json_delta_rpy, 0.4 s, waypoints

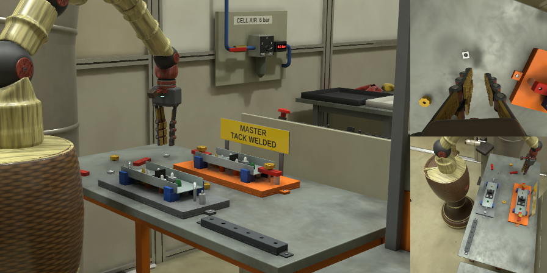R 626 389 69, -1 -1 -100, 54 -84 0, 24. Base. Camera -264 -1592 530, 45 87 -20, 89 -46 0

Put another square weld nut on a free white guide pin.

{"arm": {"position": {"x": 19.2, "y": 46.8, "z": -30.2}, "rotation": {"roll": 0.4, "pitch": -0.8, "yaw": 5.1}}}
